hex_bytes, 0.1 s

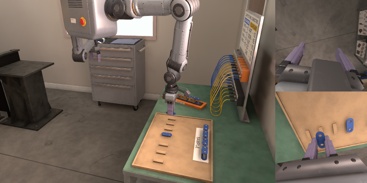R 171 602 1059, 0 100 0, -36 0 -93, 24. L -397 531 1916, 0 100 0, 73 0 -68, 94. Base. Camera 1539, -1 41 91, 100 2 0

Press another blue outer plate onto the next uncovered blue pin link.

7E96DD7E8800802840FF1800800800800800800000800800800
